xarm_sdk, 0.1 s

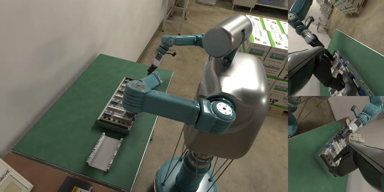R 442 -268 124, 42 0 -91, 0 100 0, 11, tips 16 29 124, 15 65 126, 6 44 74. L 410 -88 106, 38 0 -92, 0 100 0, 32, tips 15 -15 108, 16 -80 109, 6 -44 74. Base. Camera 210 811 911, 17 -72 -67, -95 -30 8
right.set_servo_cartesian([441.6, -268.5, 124.0, 179.8, 25.0, -179.9])
right.set_gripper_position(95)
right.move_thumb(15.5, 28.7, 124.2)
right.move_index(15.4, 65.0, 125.6)
right.move_middle(6.4, 43.9, 73.7)
left.set_servo_cartesian([410.4, -88.1, 105.6, -179.9, 22.5, 179.9])
left.set_gripper_position(285)
left.move_thumb(15.5, -14.7, 108.3)
left.move_index(15.7, -80.0, 109.1)
left.move_middle(6.5, -43.8, 74.5)
base.move(0.0, 0.0, 0.0)

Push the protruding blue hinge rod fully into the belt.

right.set_servo_cartesian([441.5, -268.3, 124.0, 179.9, 25.0, -179.9])
right.set_gripper_position(97)
right.move_thumb(14.8, 28.5, 124.2)
right.move_index(14.8, 65.1, 124.9)
right.move_middle(6.3, 44.1, 73.1)
left.set_servo_cartesian([416.2, -36.5, 115.3, -180.4, 23.0, 179.8])
left.move_thumb(15.5, -15.0, 108.1)
left.move_index(15.5, -80.1, 108.8)
left.move_middle(6.4, -43.9, 74.1)
base.move(0.2, -0.2, 0.0)
